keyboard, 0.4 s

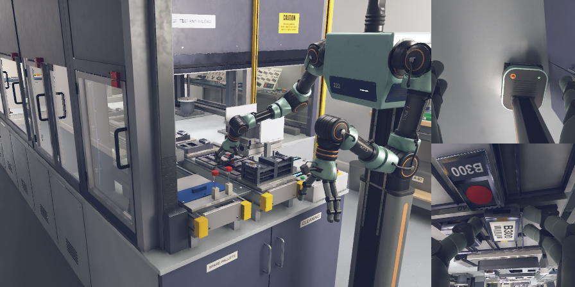R 45 611 1763, -26 86 43, -86 0 -52, 45, tips 0 -32 146, 12 30 146, -12 31 147. L 296 488 988, -12 99 -6, -41 0 91, 126, tips 0 75 145, 12 -74 147, -12 -74 147. Base. Camera 798, 0 29 96, 100 0 0

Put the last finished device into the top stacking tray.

R> r1 x12 thumb 0 6 1 index 0 -6 -1 middle 0 -11 0
